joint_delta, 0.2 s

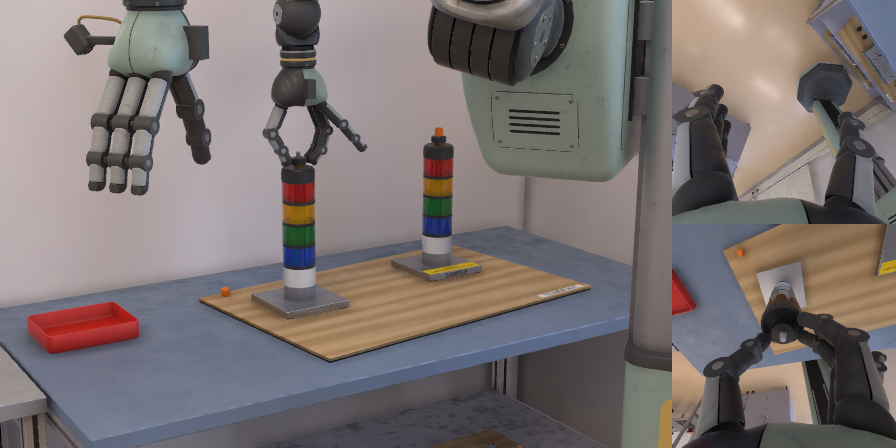R joints 122 42 -131 99 -69 21 -85, 546 -300 270, -1 0 -100, -67 -74 1, 31, tips 0 -25 145, 23 24 147, 0 24 147, -23 102 129. L joints 14 130 -6 127 -72 36 -144, 338 446 406, 0 0 -100, 0 -100 0, 126, tips 0 76 145, 23 -74 147, 0 -74 147, -23 -74 147. Torso joints 798. Base. Camera -246 1357 608, 39 -89 -24, -92 -40 0

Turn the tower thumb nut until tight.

R512502483505509507209497t500502500i500497500m500497500r500500500 L501501501499499502499500 T499 B500500500
